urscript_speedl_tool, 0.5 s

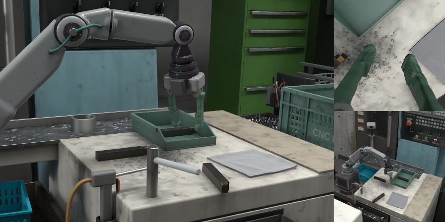R 58 281 1123, 11 98 18, 89 -2 -45, 43. Camera 1169, 1 22 97, 100 -3 0

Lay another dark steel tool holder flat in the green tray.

speedl(in_tool([-0.182, 0.172, -0.026, 0.16, 0.06, -1.08]), a=5)
rq_move(132)
